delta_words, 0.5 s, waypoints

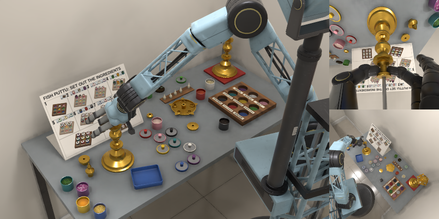R -201 1061 1237, -33 82 47, -86 -7 -50, 14, tips 0 -21 156, 30 94 176, 0 16 160, -30 95 176. Base. Camera 1284, 0 63 78, 100 0 0

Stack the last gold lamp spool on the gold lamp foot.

R down 1 away 2 tipaway 0 open 11t500493501i500506497m500507500r500507497 B500500500
